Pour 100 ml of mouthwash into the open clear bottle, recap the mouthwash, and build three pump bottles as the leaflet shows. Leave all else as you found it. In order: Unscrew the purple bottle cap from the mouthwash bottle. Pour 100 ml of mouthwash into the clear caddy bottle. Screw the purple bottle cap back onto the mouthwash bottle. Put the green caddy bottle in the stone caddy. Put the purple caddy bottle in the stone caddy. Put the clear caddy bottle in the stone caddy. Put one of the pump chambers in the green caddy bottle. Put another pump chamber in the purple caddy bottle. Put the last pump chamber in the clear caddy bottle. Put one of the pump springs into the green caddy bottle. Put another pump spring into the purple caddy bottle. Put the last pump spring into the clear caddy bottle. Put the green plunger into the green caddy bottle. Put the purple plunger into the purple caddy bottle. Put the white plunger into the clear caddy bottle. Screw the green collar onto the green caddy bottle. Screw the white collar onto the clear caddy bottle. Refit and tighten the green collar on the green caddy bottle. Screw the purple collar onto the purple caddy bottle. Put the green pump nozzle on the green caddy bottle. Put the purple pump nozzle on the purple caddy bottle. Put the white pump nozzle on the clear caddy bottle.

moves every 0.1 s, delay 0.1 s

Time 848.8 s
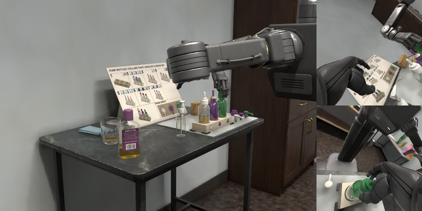C512 R571561615501600500516500401044t513511604i520568605m505567605r492534556l482532550e635500644 L520542570492577564509564424025t506479604i517421605m505463553r491464547l483465542e519513451

hold
hold
hold
hold
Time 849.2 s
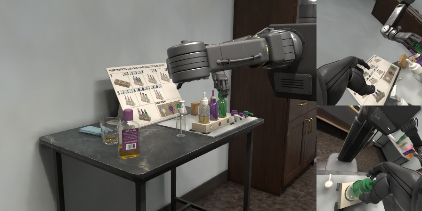C512 R571561615501600500516500401044t513511604i520568605m505567605r492534556l482532550e635500644 L520542570492577564509564424025t506479604i517421605m505463553r491464547l483465542e519513451

hold
hold
hold
hold
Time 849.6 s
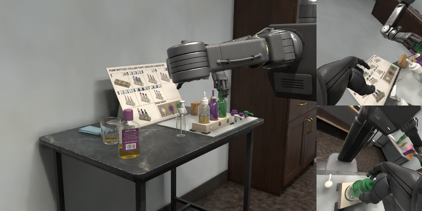C512 R571561615501600500516500401044t513511604i520568605m505567605r492534556l482532550e635500644 L520542570492577564509564424025t506479604i517421605m505463553r491464547l483465542e519513451

hold
hold
hold
hold
